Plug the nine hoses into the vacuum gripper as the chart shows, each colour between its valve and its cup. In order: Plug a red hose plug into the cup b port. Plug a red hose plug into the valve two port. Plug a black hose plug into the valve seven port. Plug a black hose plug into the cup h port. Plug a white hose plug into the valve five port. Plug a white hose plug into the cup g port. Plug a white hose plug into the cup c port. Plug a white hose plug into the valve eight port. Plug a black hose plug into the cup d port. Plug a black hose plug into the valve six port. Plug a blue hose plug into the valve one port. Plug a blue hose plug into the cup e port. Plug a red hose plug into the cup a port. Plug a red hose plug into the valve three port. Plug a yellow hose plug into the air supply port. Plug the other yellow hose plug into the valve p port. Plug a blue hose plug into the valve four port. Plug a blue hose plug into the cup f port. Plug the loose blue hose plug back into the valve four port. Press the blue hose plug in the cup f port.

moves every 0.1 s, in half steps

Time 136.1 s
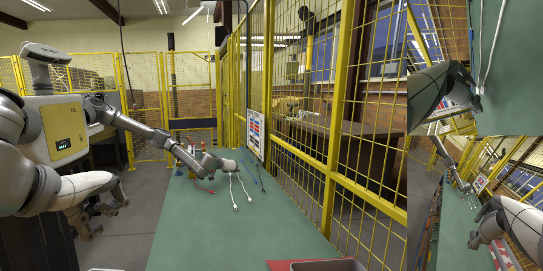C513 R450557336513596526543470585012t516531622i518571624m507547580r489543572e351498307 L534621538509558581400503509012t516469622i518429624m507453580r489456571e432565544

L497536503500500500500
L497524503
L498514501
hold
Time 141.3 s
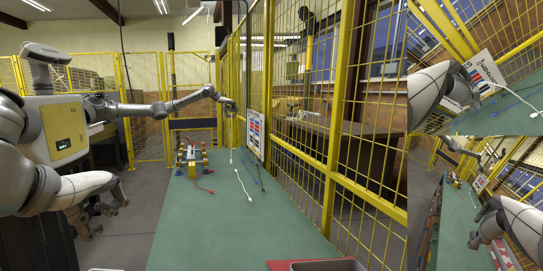C513 R450556336513596526543470585012t516531622i518571624m507547580r489543572e351498307 L543543582520598493402520494001t518462622i519438624m507451568r489453560e425528581

L466544594474496506500t501486495
L446556573474494506500t501486495
L431564551474494506500t501486495
L421568534476496506500t501486495
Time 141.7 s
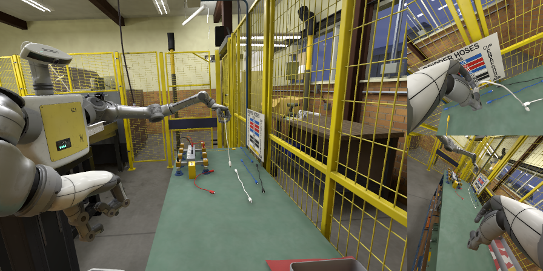C513 R450556336513596526543470585012t516531622i518571624m507547580r489543572e351498307 L531556596517596476402514487001t518462622i519438624m507451568r489453560e416532589

L418568520477496509500t501486495
L414568513479496509500t501486495e424534547
L412568513479496509500t501486495
L410564514479496509500t501486495
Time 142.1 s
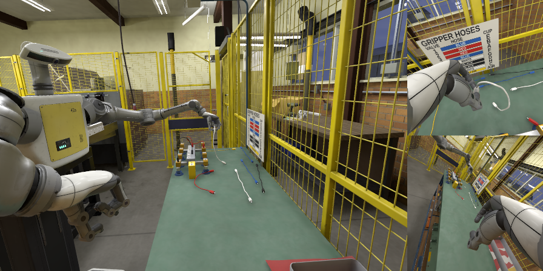C513 R450556336513596526543470585012t516531622i518571624m507547580r489543572e351498307 L514570598513592462402507483001t518462622i519438624m507451568r489453560e399540599

L408562514479496509500t501486495
L405556515479496509500t501486495
L403552515479496509500t501486495
L400546514482496508500t501486495
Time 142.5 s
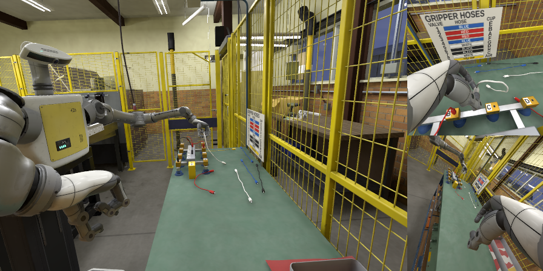C513 R450556336513596526543470585012t516531622i518571624m507547580r489543572e352499307 L494581601510586450402499479001t518462622i519438624m507451568r489453560e380544606

L400544512483498508500t501486495
L404544511488498507500t501486495
L413544509493500504500t501486495
L441550504495500503500t501486495
